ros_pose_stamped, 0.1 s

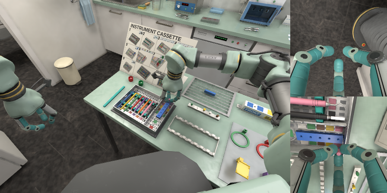R 498 -218 59, 0 0 -100, 34 -94 0, 7, tips 0 -11 146, 9 6 146, -11 6 147. L 419 290 144, 0 -1 -100, -4 -100 1, 20, tips 0 18 146, 16 -9 147, -15 -9 147. Base. Head -11 49. Camera 103 -15 567, 64 -13 -75, -20 -98 0
right_pose: {position: {x: 0.4981, y: -0.2181, z: 0.0591}, orientation: {x: 0.985, y: 0.174, z: 0.001, w: 0.002}}
right_gripper: {position: 0.0067}
right_thumb: {thumb_x: 0.0000, thumb_y: -0.0106, thumb_z: 0.1465}
right_index: {index_x: 0.0094, index_y: 0.0057, index_z: 0.1464}
right_middle: {middle_x: -0.0109, middle_y: 0.0060, middle_z: 0.1473}
left_pose: {position: {x: 0.4187, y: 0.2905, z: 0.1437}, orientation: {x: 1.000, y: -0.022, z: 0.001, w: 0.003}}
left_gripper: {position: 0.0196}
left_thumb: {thumb_x: 0.0000, thumb_y: 0.0178, thumb_z: 0.1465}
left_index: {index_x: 0.0155, index_y: -0.0092, index_z: 0.1468}
left_middle: {middle_x: -0.0153, middle_y: -0.0087, middle_z: 0.1468}
base: {forward: 0.0000, left: 0.0000, turn_left: 0.000}
head: {pan: -0.199, tilt: 0.848}

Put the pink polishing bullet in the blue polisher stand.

right_pose: {position: {x: 0.4997, y: -0.2157, z: 0.0528}, orientation: {x: 0.967, y: 0.255, z: 0.000, w: 0.002}}
right_gripper: {position: 0.0000}
right_thumb: {thumb_x: 0.0000, thumb_y: -0.0077, thumb_z: 0.1452}
right_index: {index_x: 0.0049, index_y: 0.0039, index_z: 0.1442}
right_middle: {middle_x: -0.0044, middle_y: 0.0025, middle_z: 0.1442}
left_pose: {position: {x: 0.4188, y: 0.2906, z: 0.1436}, orientation: {x: 1.000, y: -0.022, z: 0.001, w: 0.002}}
left_gripper: {position: 0.0203}
left_thumb: {thumb_x: 0.0000, thumb_y: 0.0187, thumb_z: 0.1470}
left_index: {index_x: 0.0149, index_y: -0.0089, index_z: 0.1464}
left_middle: {middle_x: -0.0154, middle_y: -0.0087, middle_z: 0.1468}
base: {forward: 0.0000, left: -0.0001, turn_left: 0.000}
